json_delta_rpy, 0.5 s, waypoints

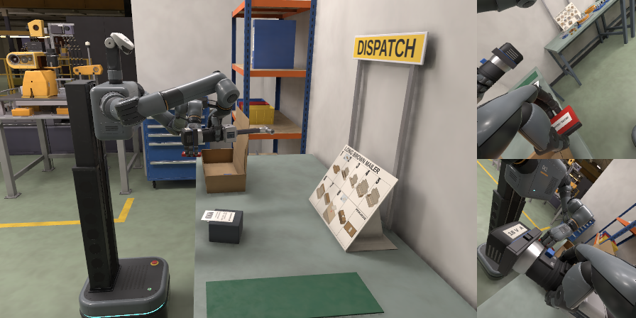R 505 -349 1167, 0 0 -100, -26 97 0, 43, tips 17 20 123, 27 79 124, 6 80 125, -16 88 121. L 395 -159 1044, 0 -1 -100, 11 99 -1, 40, tips 17 -15 124, 26 -72 125, 6 -72 125, -15 -72 120. Base. Camera 443 -1711 1522, 11 94 -31, 99 -11 1

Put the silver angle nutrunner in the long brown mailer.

{"right": {"position": {"x": -1.0, "y": 1.4, "z": 5.7}, "grip": 0.29, "thumb": {"thumb_x": 2.4, "thumb_y": 30.4, "thumb_z": -9.3}, "index": {"index_x": -1.0, "index_y": -17.0, "index_z": -3.0}, "middle": {"middle_x": 0.0, "middle_y": -10.9, "middle_z": -2.5}, "ring": {"ring_x": -0.1, "ring_y": -4.6, "ring_z": 0.0}}, "left": {"position": {"x": 12.4, "y": 6.1, "z": -3.4}, "rotation": {"roll": 0.0, "pitch": 0.0, "yaw": 7.5}, "grip": 0.26, "thumb": {"thumb_x": 1.5, "thumb_y": -17.8, "thumb_z": -3.0}, "index": {"index_x": 0.0, "index_y": 8.9, "index_z": -1.8}, "middle": {"middle_x": 0.0, "middle_y": 5.2, "middle_z": -1.1}, "ring": {"ring_x": -1.0, "ring_y": 1.3, "ring_z": -0.2}}}
